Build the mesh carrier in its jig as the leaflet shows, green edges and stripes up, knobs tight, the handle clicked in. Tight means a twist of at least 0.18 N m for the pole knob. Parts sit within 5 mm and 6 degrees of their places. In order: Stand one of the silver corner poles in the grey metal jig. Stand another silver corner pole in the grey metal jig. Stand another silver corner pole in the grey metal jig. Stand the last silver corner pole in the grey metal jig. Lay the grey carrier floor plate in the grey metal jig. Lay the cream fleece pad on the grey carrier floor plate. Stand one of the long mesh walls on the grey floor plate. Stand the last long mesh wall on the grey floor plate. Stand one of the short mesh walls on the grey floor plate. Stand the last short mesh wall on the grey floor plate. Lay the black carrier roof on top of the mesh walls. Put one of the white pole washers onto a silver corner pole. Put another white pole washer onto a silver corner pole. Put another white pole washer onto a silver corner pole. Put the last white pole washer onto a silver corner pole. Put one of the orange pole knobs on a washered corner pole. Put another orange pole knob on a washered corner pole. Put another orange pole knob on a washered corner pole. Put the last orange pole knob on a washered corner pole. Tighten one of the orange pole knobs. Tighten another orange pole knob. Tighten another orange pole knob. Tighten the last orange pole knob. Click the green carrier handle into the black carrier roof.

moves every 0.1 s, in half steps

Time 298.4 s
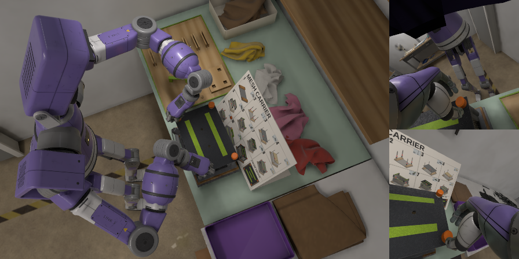C569 R491801324500600500597500476035t515522624i523571625m507571625r490540565e444765258 L469801380500600500580500560035t516478625i524429626m506428625r490460565e438749442

R533494512500446500500 L532494514500408500500
R536494513500442500500 L536494517500400500500e447490553
R536496513502440499500 L538494516497396499500e446484552
R534496514502440499500 L536496513497398499500
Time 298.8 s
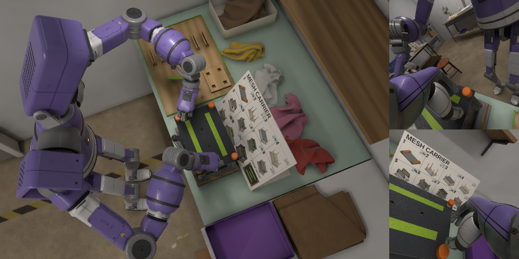C569 R498800327499600499598501519034t515522624i524571626m507571625r490540566e444759253 L476800383500600500519500598034t516478625i524429626m506429625r490460566e428747452

R534496514502442499500 L533496512499398498500
R534496514502442499500 L532496514499402498500
R534498514503442501500 L531498515497402499500
R534500514503444501500 L532500513499402498500e477516508
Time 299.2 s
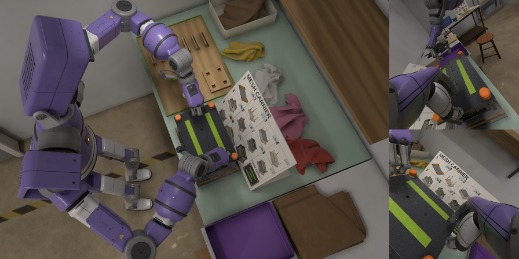C569 R505799330499600499581501559034t515522624i524571626m507571625r490540566e446754252 L483799386500600500446500584034t516478625i524429626m506429625r490460566e419745459

R534500514502444499500 L533500512499402498500e491530495
R534500514500442500500 L536502513499402498500
R535498515500442500500 L539502514501398497500
R536500513502442499500 L539500514501396497500
